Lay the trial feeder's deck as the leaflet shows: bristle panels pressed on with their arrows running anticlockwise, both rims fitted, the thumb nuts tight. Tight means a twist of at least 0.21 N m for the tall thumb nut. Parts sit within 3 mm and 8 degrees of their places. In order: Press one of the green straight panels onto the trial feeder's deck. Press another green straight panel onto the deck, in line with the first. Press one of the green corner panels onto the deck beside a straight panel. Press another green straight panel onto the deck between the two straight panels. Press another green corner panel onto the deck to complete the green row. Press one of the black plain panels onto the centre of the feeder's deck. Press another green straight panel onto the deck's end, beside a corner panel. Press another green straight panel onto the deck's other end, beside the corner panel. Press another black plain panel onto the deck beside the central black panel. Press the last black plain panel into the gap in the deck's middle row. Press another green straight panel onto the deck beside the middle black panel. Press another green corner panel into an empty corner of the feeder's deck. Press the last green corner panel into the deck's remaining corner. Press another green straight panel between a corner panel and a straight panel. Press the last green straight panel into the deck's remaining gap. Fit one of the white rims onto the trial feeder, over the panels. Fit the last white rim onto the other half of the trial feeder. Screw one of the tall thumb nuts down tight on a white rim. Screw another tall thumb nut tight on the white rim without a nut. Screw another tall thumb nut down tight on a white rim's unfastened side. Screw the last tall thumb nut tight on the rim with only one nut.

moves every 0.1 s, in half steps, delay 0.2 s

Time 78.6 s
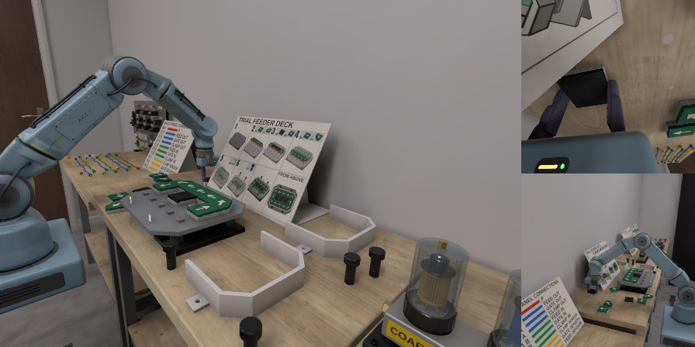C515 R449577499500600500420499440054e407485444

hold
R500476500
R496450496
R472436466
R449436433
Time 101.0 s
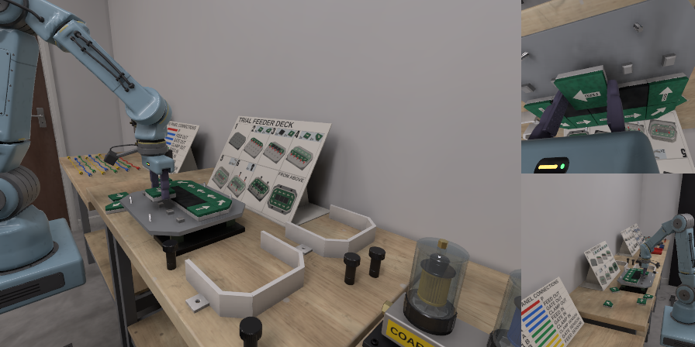C515 R437558408500600502434499575054e373456401

R500522500
R501522501
R501528501
R500532500
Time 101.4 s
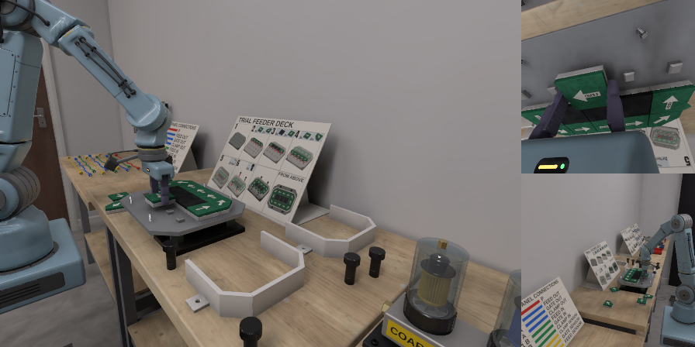C515 R436562408500600501434500575054e376457402

R500528500
R500524500
R499510501
R499496501
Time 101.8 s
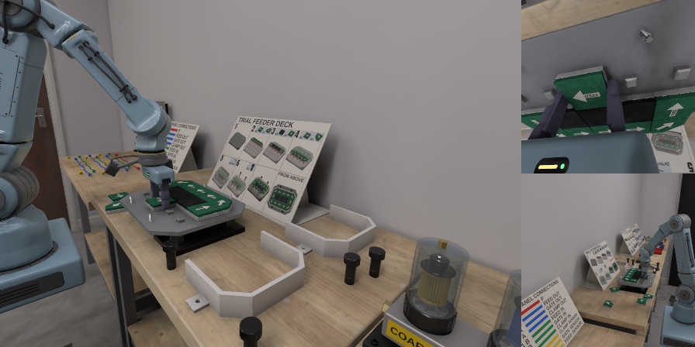C515 R437565408502600499435502576054e378457403

R499492501
hold
R500492500
hold
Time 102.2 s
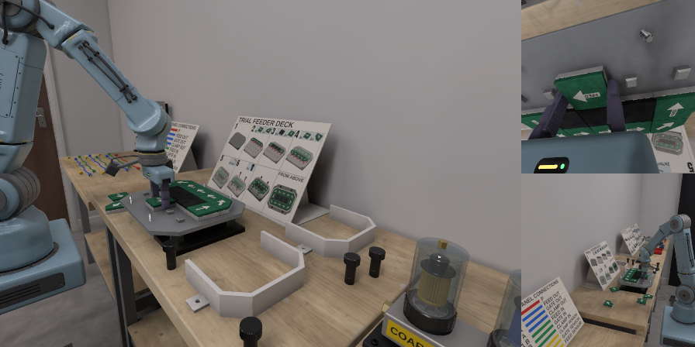C515 R437565408502600500435501576054e377457403

R500492500503500503510
R500492500503500503506
hold
hold
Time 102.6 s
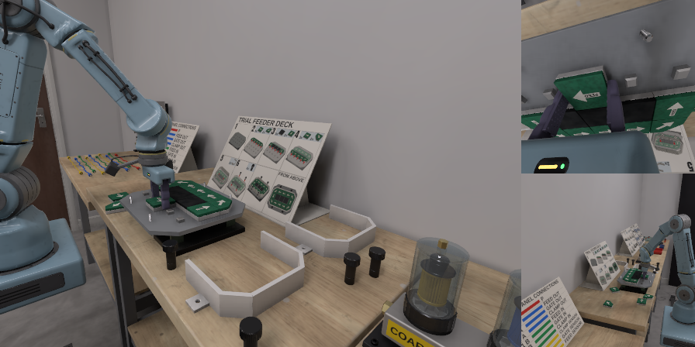C515 R437564408501600500435501576054e377457403

hold
R500496500
R499490501
R493472504500506500500
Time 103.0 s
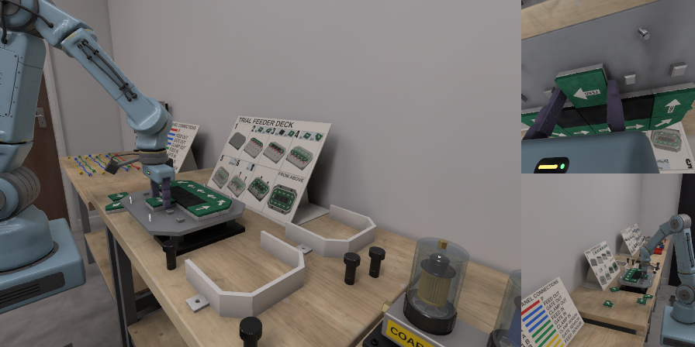C515 R437563408500600501435499576060e377457402

R487458510500518500500
R471454525499540501500
R456460538499562501503
R448476542499572501500
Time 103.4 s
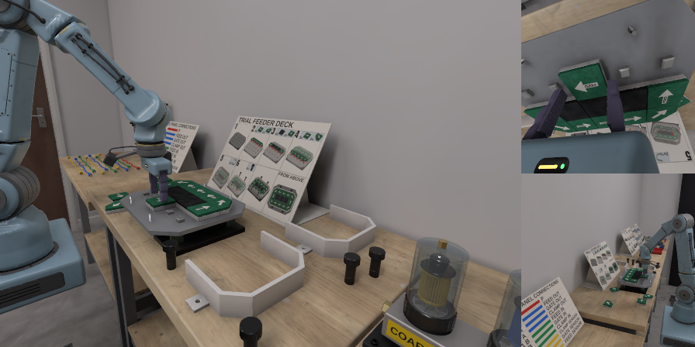C515 R434556410500600501443499582060e369455401

R449490539499574501500
R450502540499574501500
R451508539500574500500
R454514536500572500500
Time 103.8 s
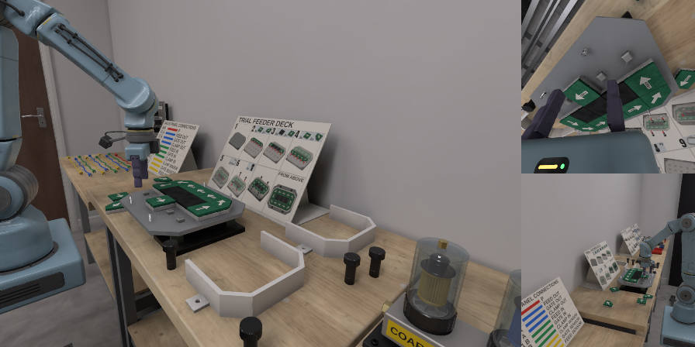C515 R425552418500600500486500599063e361454399

R456522535499570501500
R456528535499570501500
R459536532500570500500
R460550528500572500500
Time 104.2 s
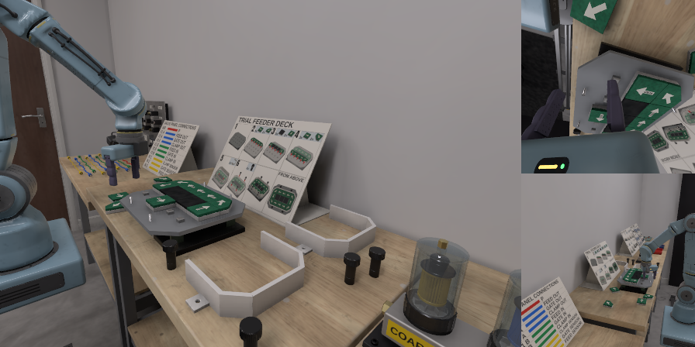C515 R414555426500600500540500592063e357454398

R466560522500566500500
R481558510500544500500
R496548499501524501500
R501526496
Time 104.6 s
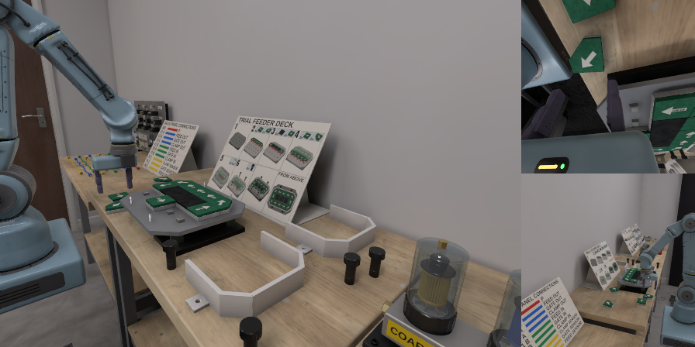C515 R406565432500600500580500559063e360454402

R500508497500502500500
hold
hold
R500498500
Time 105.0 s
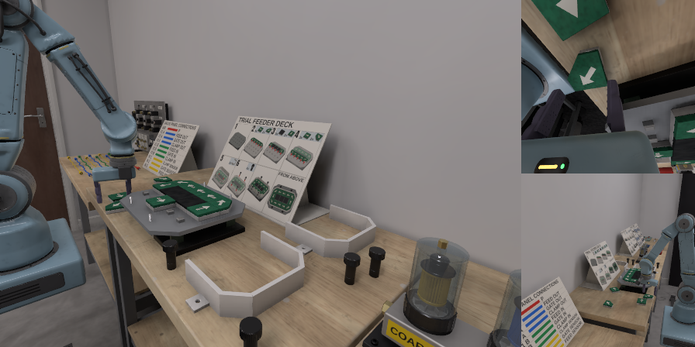C515 R405572432500600500586500550063e365455406

hold
R501498501e489510491
Re478522486
Re471528481
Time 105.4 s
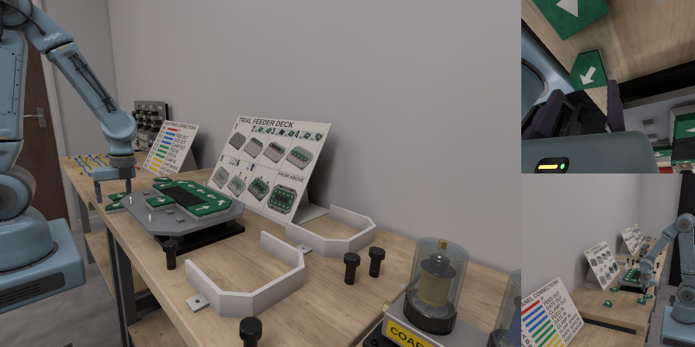C515 R405572432500600500586500550063e365455405

Re472530480
Re473532481
R500500500e476528484
R500502500e483524488
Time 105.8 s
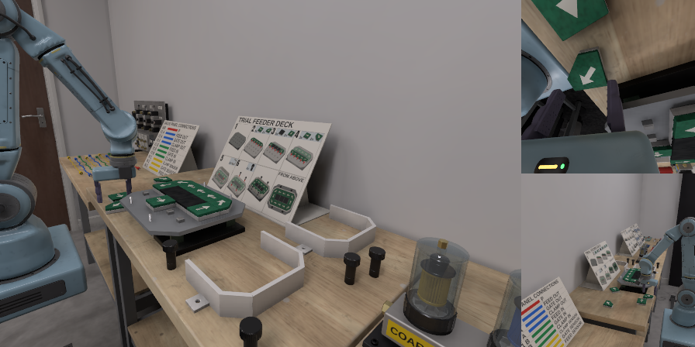C515 R405572432500600500586500550063e360460402

Re490516493
hold
hold
hold
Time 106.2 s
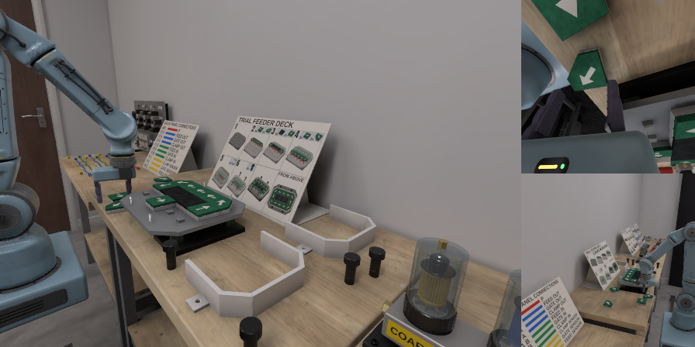C515 R405572432500600500586500550063e356466399

hold
hold
R501516499
R500532497
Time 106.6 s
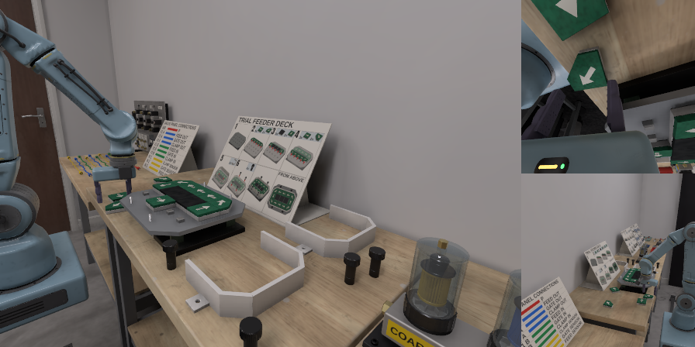C515 R405572432500600500586500550063e356466399

R500532497499502501500
R499524499
R500514500500500500500
R500506500500500500460
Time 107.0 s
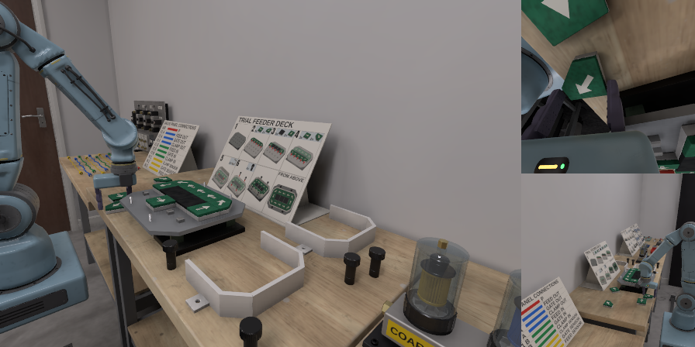C515 R405578432500600500587501550063e360466401

R499500499500500500460
R499500499500500500460
R499500499500500500460
R500500500500500500490
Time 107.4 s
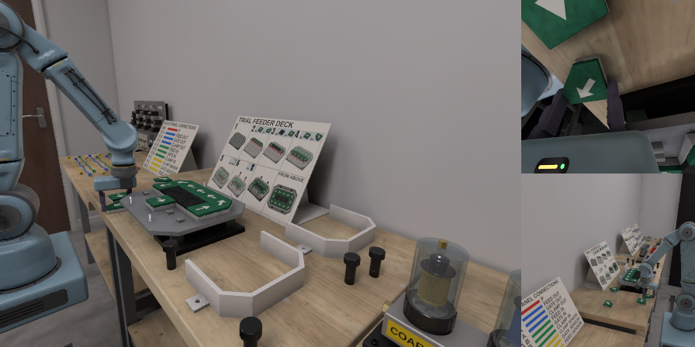C515 R405579431500600500587500550055e361466402

R500500500500500500490
R500500500500500500490
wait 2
R500478500
R500454500
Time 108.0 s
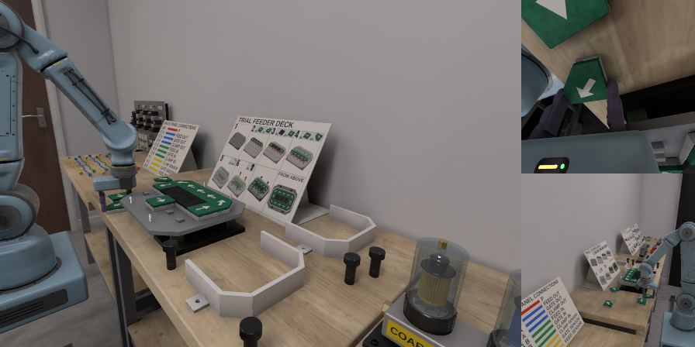C515 R405579431500600500587500550054e361466402

R501424499500498500500
R509406494500492500500
R530416476500470500500
R554440458500448500500
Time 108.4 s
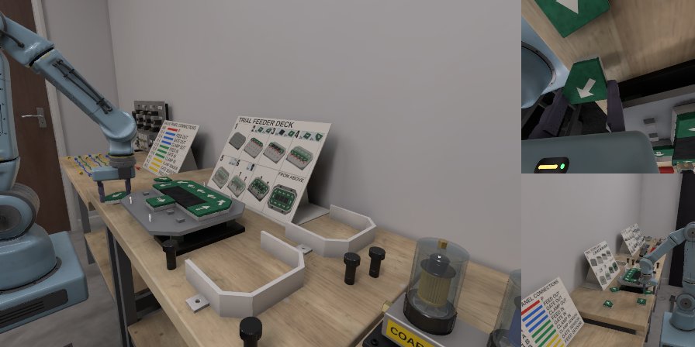C515 R406566431500600500586500551054e350465395

R569462447500438500500
R570474443500434500500
R570482446500434500500
R569486447500436500500
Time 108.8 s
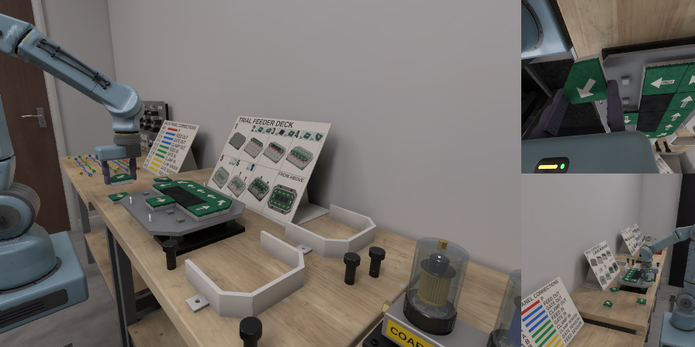C515 R415555423500600500565500576054e350465393

R569490444500436497500
R569494444500436497500
R569498444499436499500
R572502444499434499500
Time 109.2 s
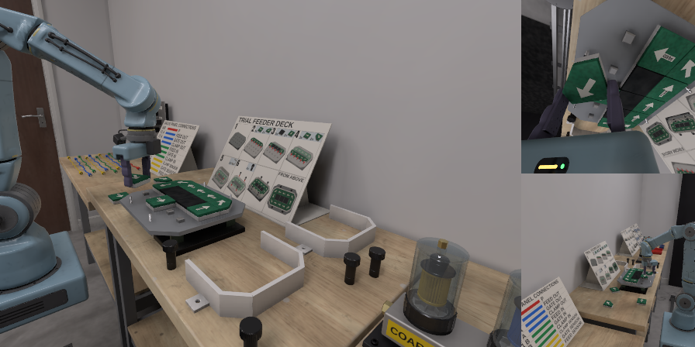C515 R430551411500600500521500598054e358466396

R570504443500434497500
R570510443500434497500
R569518444499434499500
R556526454499448499500
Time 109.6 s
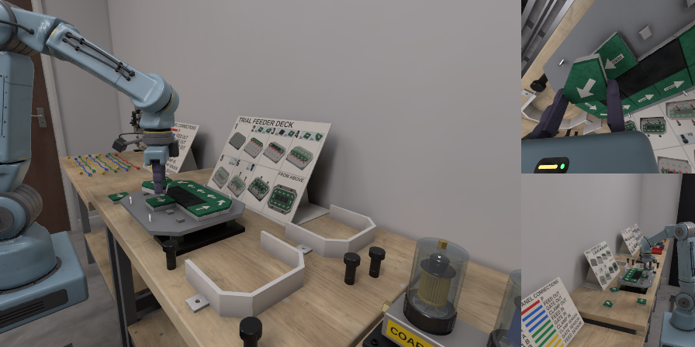C515 R445551399501600500471501596054e370467400

R536530471500468500500e544516508
R517522486500482500500
hold
hold
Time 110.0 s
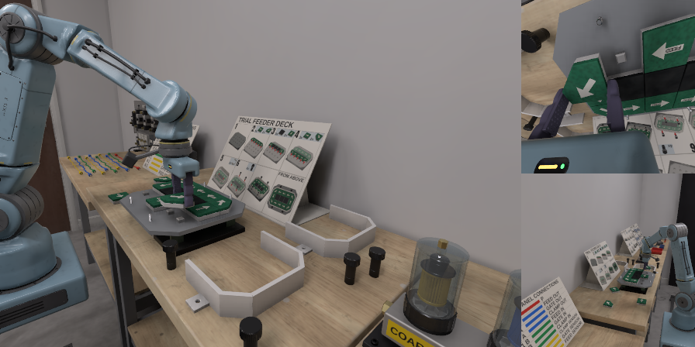C515 R457556390502600500437501578054e383471401

hold
R500508500499502499500
R499514499
R499518499
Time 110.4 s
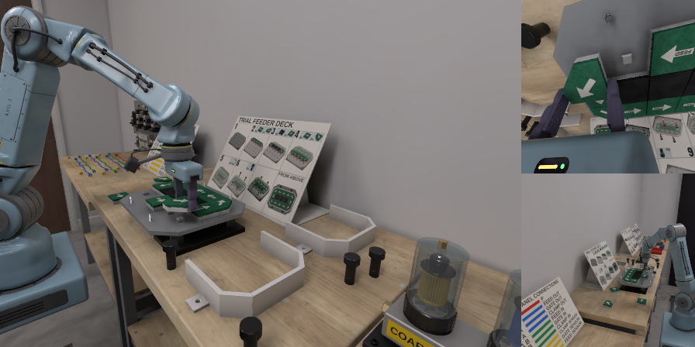C515 R458557389502600500435501576054e384472401

R499520499
R499522501
R501524501
R501530501
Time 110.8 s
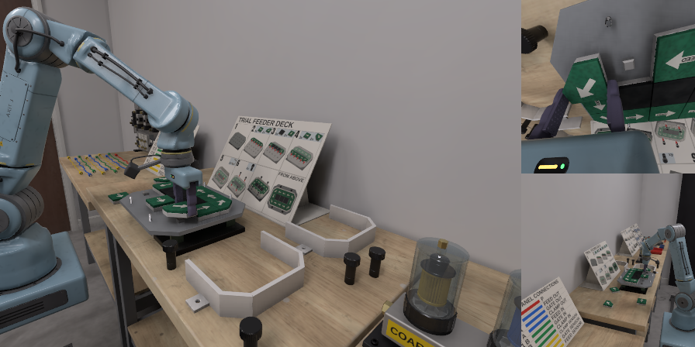C515 R457561389502600499436502577054e385472402

R500532500
R500528500
R500524500
R500510500
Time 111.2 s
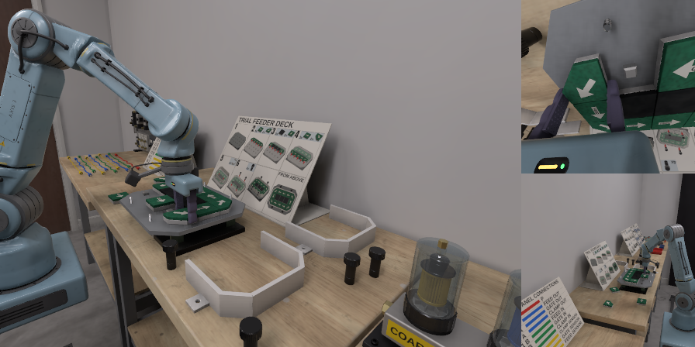C515 R457564389503600499436503576054e387473402

R500496500
R500494500
hold
hold
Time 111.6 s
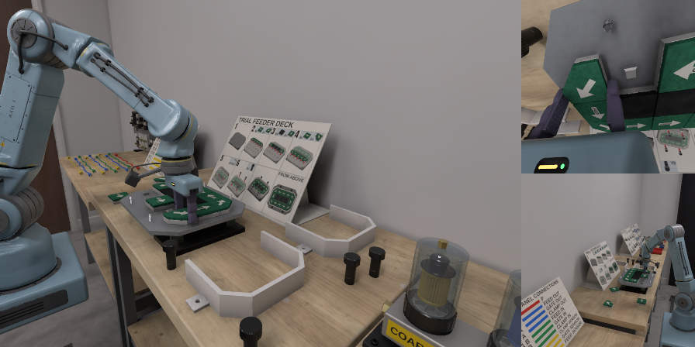C515 R457564389503600498436503576054e386473402

R500494500501500501510
R500494500501500501506
hold
hold
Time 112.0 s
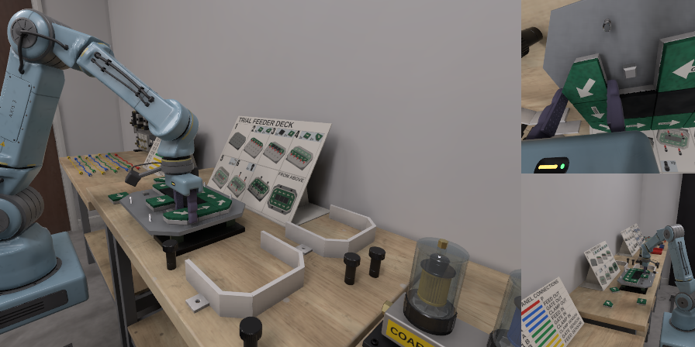C515 R457564389503600498435503576061e386473402

R500496500
R500492500
R497480506
R493464513500496500500
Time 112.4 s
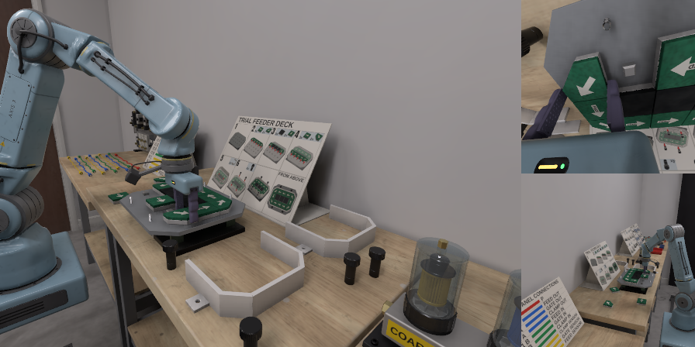C515 R457563389502600499435502576060e386472402

R481454535500486500500
R465450567500472500500
R451458593499462501503
R445476601500458503500
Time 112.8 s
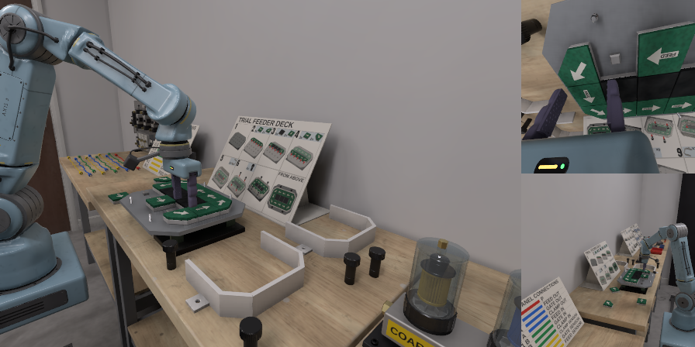C515 R454555395503600499430502571060e381471402

R443492605500456503500
R442498604500456500500
R443504605501456501500
R443508605500456503500
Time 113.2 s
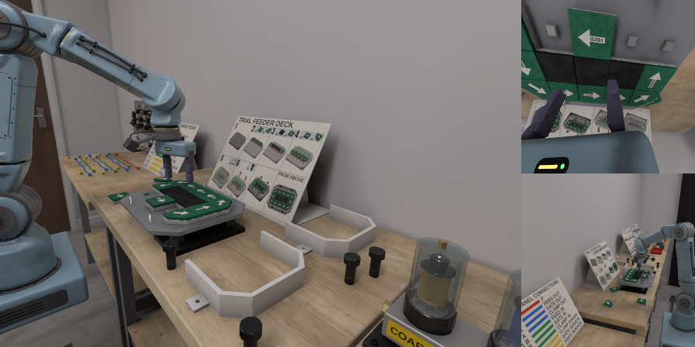C515 R442550417502600499411502545063e369468402

R443514605499458501500
R441516605500458500500
R443518602501458501500
R446520602501458501500
